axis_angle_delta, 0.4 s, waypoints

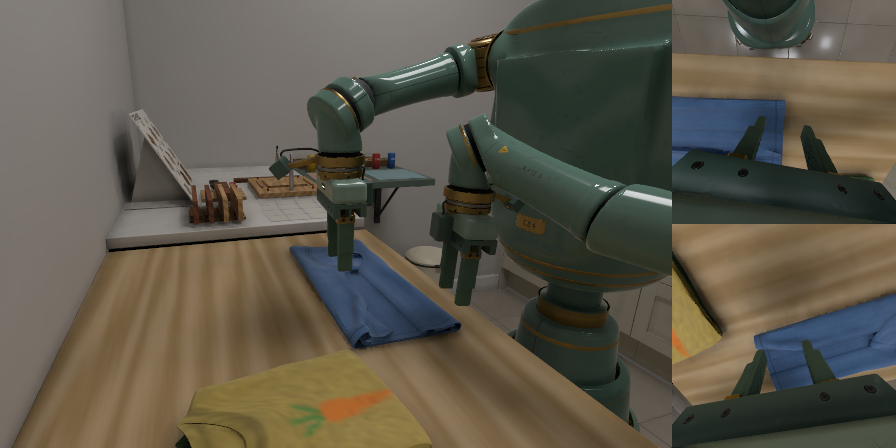R 499 -38 119, -1 0 -100, -18 -98 0, 50. L 350 49 76, 6 0 -100, 28 96 1, 49. Base. Camera 755 503 347, -40 -87 -29, -91 41 2

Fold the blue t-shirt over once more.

right position: -1.5 3.6 -5.7; rotation: 0.04 0.02 1.00 4.6
left position: -0.1 -3.0 -2.1; rotation: -0.06 0.11 0.99 10.5
base: 0.0 0.0 0.0
